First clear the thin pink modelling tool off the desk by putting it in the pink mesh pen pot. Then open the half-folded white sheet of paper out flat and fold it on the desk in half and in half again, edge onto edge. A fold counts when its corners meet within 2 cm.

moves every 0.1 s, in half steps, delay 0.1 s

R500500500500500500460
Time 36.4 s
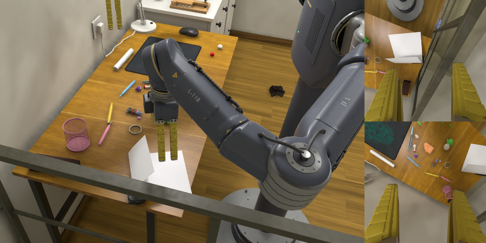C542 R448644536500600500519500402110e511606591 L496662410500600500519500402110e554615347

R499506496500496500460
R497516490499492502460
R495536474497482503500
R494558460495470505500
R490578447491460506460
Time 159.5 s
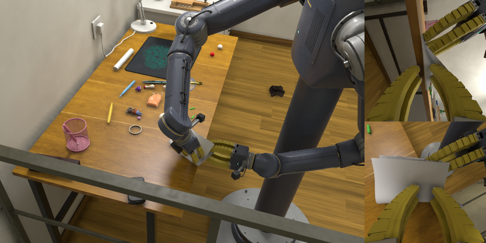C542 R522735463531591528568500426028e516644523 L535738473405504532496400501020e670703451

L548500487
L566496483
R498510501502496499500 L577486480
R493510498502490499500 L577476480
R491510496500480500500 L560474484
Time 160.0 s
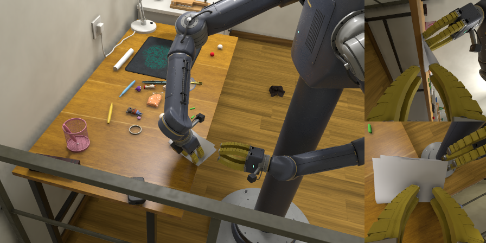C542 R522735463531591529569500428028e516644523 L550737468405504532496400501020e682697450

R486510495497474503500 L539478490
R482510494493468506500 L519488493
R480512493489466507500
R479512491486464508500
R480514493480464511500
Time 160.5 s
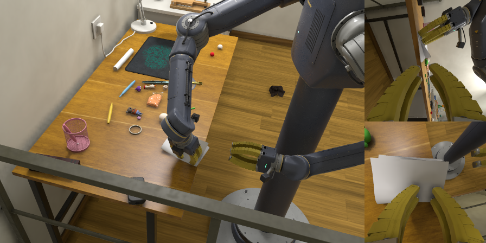C542 R518736461519594530585500448028e516644521 L557733466405504532496400501020e690691449

R482514494476468512500
R484516496474474511500
R489516497473482509500
R492516500473488509500
R496516501477494508500
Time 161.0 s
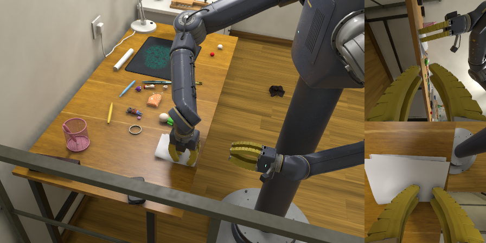C542 R514737459504599511595500469028e515647531 L557733466405504532496400501020e690691449

R499516502485498504500
R499514502492500502500
hold
hold
R501500502501500502503
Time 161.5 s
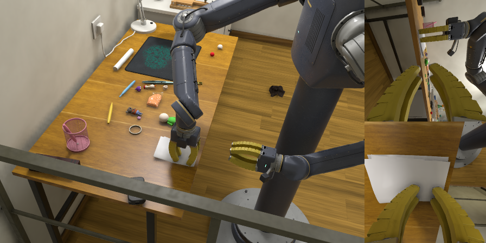C542 R514737459501600501595499470028e514650540 L557733466405504532496400501020e690691450

R496482501
R480460503504496499503
R462446504506492498500
R437460506506490498500
R424486510506490498500
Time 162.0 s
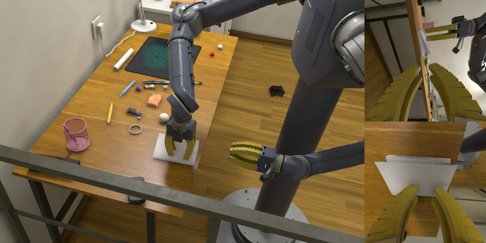C542 R508729460501600504597500474034e512644540 L557733466405504532496400501020e690691450

R435516511502494499500
R457536509498498501500
R479546506496500501500
R492542502494500502500
R500530500
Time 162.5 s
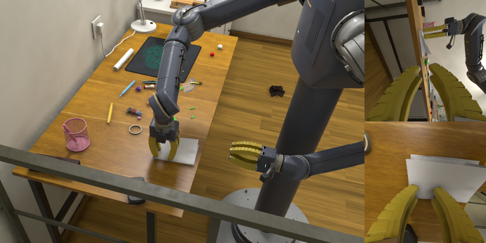C542 R496736462502600503597499477033e514648539 L557733466405504532496400501020e690691450

R502520499
R500514500
hold
hold
R502500501
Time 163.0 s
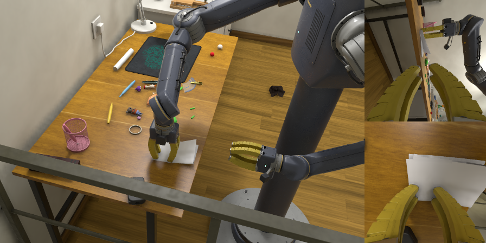C542 R496737462501600502597500477033e514649540 L557733466405504532496400501020e690691450

R502484501
R503458505502500499503
R505432513504500499500
R511420526508500498500
R515420535510500497500
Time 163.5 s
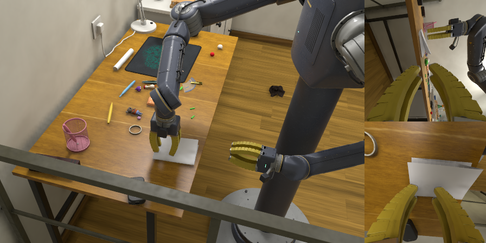C542 R497727464501600504597500477038e512643542 L557733466405504532496400501020e690691450

R514436531510500497500
R510456524508500498500
R507478511
R502490506504500499500
hold
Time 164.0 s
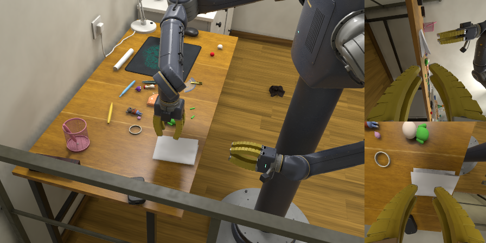C542 R500715470502600509597500477038e508631546 L557733466405504532496400501020e690691449

R500500500
hold
R499502498499500498540
R503504495500500500540
R506506490500500500540
R511510485500498500540
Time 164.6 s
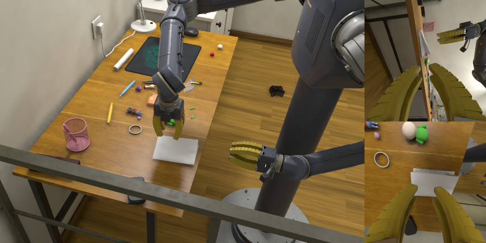C542 R500715469502599510597500477038e508631545 L557733466405504532496400501020e690691450

R511516480502498499540
R513518478502498499540
R512516476502498499540
R513518478500498500532
R513524478
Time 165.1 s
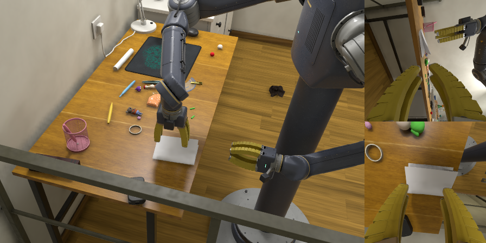C542 R503719465503599512598500479078e509634540 L557733466405504532496400501020e690691450

R512534482500500500500
R509542487
R506546492
R507548494498500501500
R501546496
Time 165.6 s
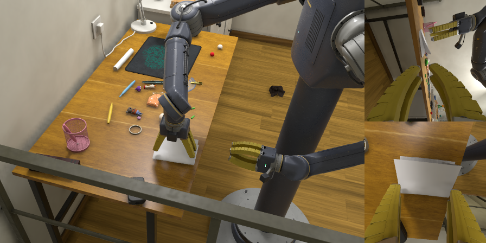C542 R505728460503599512598499479102e512641534 L557733466405504532496400501020e690691450

R499544498496500501500
R500534500
R501528502497500503500
R500520500
R501518502498500501500
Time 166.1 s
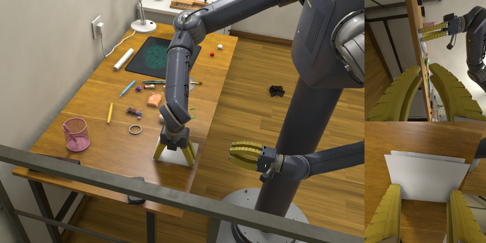C542 R505737460502600510598500479103e515648534 L557733466405504532496400501020e690691450

R501520502
hold
hold
hold
hold
R502508501502500499503
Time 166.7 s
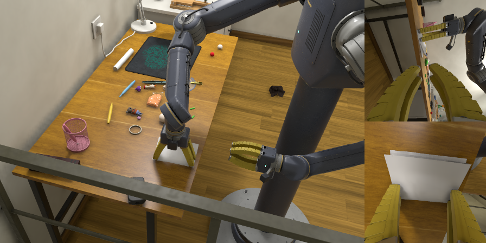C542 R505737460502600508598500479103e515648535 L557733466405504532496400501020e690691450

R502492501
R501468504504500499500
R503442510506500498500
R503426520512500499500
R503424528518500497500
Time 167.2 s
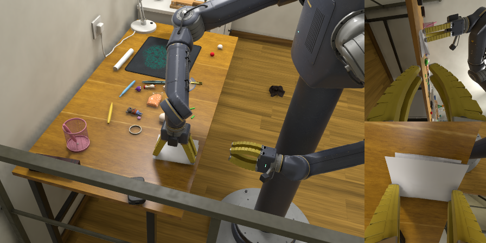C542 R506731461502600509598500479107e513644536 L557733466405504532496400501020e690691450

R503440526515500496500
R503460518512500497500
R503480510507500496500
hold
hold
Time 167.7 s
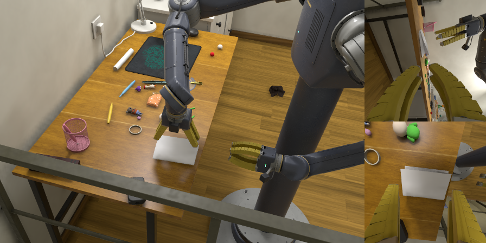C542 R506718466504598520598500479107e509631535 L557733466405504532496400501020e690691450

R501500502
R501500502500500500460 L499500502500500500480
R501504504500500500460 L492498508499500496500
R500508506500500500460 L485496514497498490500
R500512508 L479494516499496488500e497504488
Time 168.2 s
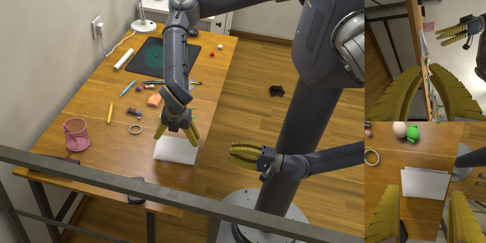C542 R506718466505598520598500479107e509632536 L557733467405505532495400501016e690691449

R500510508 L478492518498496486500e495508481
R502510508500500500466 L478492518498498486500e490514455
R500510508 L476490519497498488500e480526406
R500510508 L476488519497496488500e455536351
R500510508 L474488519498494486500e424542328
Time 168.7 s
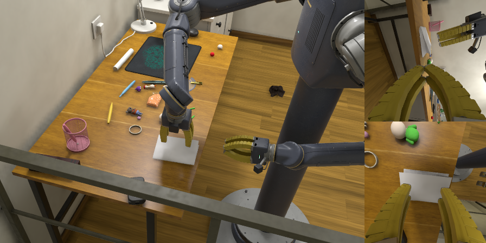C542 R507721468505598520598500479065e509633537 L551731472406516529484401503000e687695439

R500512508500502500500 L473490522497496482500e404540355
R499514511 L469492525495496481500e402538408
R501514512 L466494529494496477500e408536456
R502518514 L453490535495494474500e407540501
R502524516 L438488541495494472500
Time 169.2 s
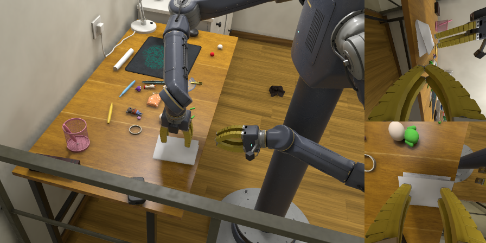C542 R507724471505598520598500478065e509636539 L543728478408531524469405505000e665705410

R501528512 L425494538496496478500
R500528506 L419502529498498486500
R501530502 L417510515
R500530500 L420512511
R500526500 L433514503
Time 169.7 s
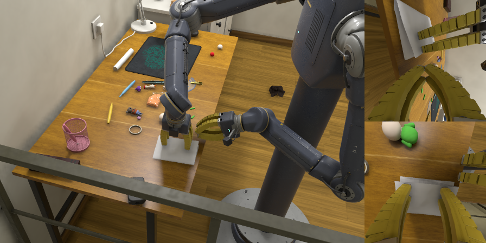C542 R507731473505598520598499478065e511641541 L525727487413545520455411506000e642714421

R500520500 L446512500
R500514500 L466510496
R500508500 L481506497
R500506500 L491502498
hold
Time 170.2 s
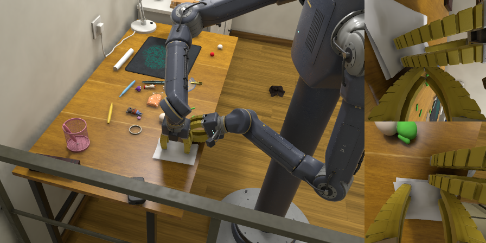C542 R507736473505598520598500478065e512644540 L512730487413546520455411506000e630715422

hold
hold
L499504498
L500506494
L500508492
